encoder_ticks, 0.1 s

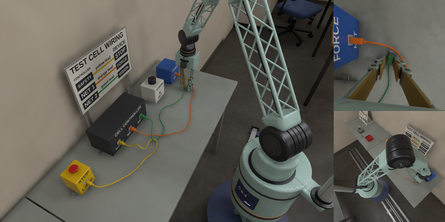R joints 94 36 113 0 31 57, -12 -695 29, 0 1 -100, -49 87 0, 28. Torso joints 5. Base. Camera 704 252 977, -37 -61 -70, -85 53 -2
3112,2461,3336,2051,2398,2699,28,5,0,0,2048

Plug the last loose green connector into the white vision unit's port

3113,2463,3341,2051,2389,2698,28,5,0,0,2048
